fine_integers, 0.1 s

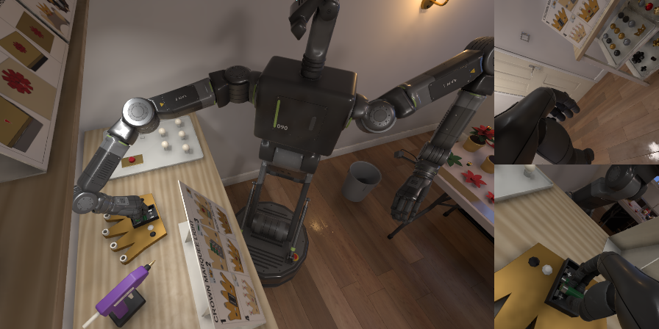R 405 -470 59, 0 0 -100, -73 69 0, 10, tips 15 36 124, 24 60 125, 6 61 125, -10 43 56, -22 42 51. L 113 434 162, 36 27 -89, -77 63 -11, 60, tips 15 -9 124, 21 -84 125, 4 -84 125, -12 -85 122, -27 -84 111. Base. Camera 720 31 896, -63 -18 -75, -33 94 5
40468,-47048,5933,12457,-28829,38,956,1504,3567,12440,2412,5966,12533,601,6079,12513,-979,4270,5555,-2214,4187,5073,11316,43382,16213,-11806,24104,1254,6005,1534,-930,12436,2098,-8447,12544,413,-8424,12513,-1241,-8513,12160,-2662,-8356,11069,0,0,0

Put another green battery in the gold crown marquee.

40398,-47071,5592,12082,-28997,39,0,1616,4561,12143,2294,5469,12414,564,5750,12424,-989,4273,5547,-2166,4146,5120,11321,43372,16218,-11808,24101,1245,6003,1545,-901,12437,2096,-8412,12555,409,-8404,12485,-1244,-8581,12159,-2751,-8684,10918,2,2,-4
